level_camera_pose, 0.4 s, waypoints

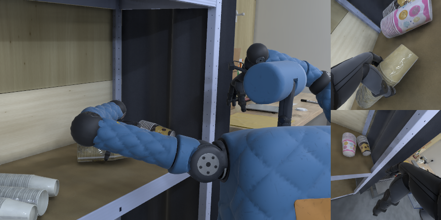R 271 247 1376, 0 100 0, -20 0 98, 96, tips 17 -13 122, 29 106 124, 6 107 125, -18 107 121. L -212 447 1389, -24 97 -1, 18 4 -98, 59, tips 17 -7 124, 27 -81 124, 6 -84 124, -16 -85 121. Camera 481, 1 19 98, 100 -3 0
R568562594500600500480500598096t500500500i500500500m500500500r500500500 L447612597476597499518504402059t500500500i500500500m500500500r500500500

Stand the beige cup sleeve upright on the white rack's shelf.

R568551593500600500480500598096 L447600597476597501518505402044t501471496i499518497m500510498r500504500
